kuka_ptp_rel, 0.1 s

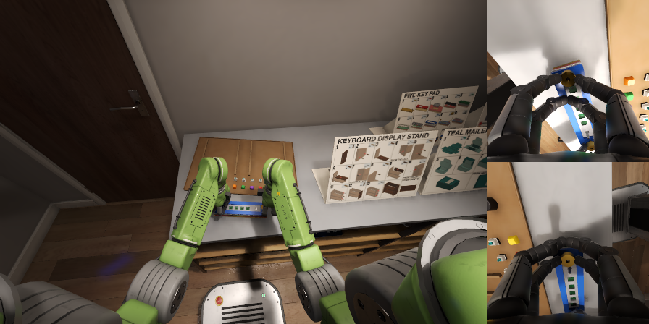R joints -10 -28 58 80 125 142 -34, 414 -140 56, 0 0 -100, -98 21 0, 0, tips 18 -8 143, 18 4 142, -18 17 146, -18 -17 146. L joints -22 -27 77 52 135 127 -50, 437 53 57, 0 0 -100, 89 -45 0, 17, tips 18 16 146, 18 -17 146, -18 -5 142, -18 5 142. Torso joints 725. Base. Head -6 52. Camera 108 -7 765, 61 -6 -79, -10 -100 0

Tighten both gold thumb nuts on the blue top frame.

R: PTP_REL {A1 -0.45, A2 0.69, A3 -1.83, A4 1.84, A5 -1.43, A6 1.84, A7 10.68}
L: PTP_REL {A1 0.26, A2 -1.61, A3 2.39, A4 -1.53, A5 0.74, A6 -1.16, A7 -10.46}
L: GRIP(1.8)
L: SET_thumb({thumb_x 0.3, thumb_y 1.2, thumb_z 1.2})
L: SET_index({index_x 0.0, index_y -1.1, index_z 0.6})
